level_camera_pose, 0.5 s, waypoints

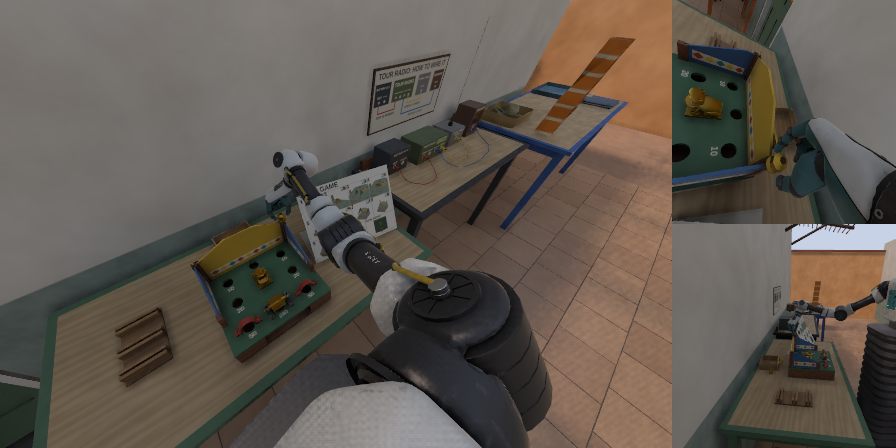R -202 569 595, 1 100 1, -100 1 -7, 16, tips 5 25 125, 28 66 126, 7 45 69, -10 42 62, -22 41 56. Base. Head -46 46. Camera 784, 0 72 69, 100 0 0
R450642399501600501400501493016t500500500i500500500m500500500r500500500l500500500 B500500500 E500500

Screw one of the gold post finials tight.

R450642399501600501400501493000t505517499i498483497m500500499l501500499
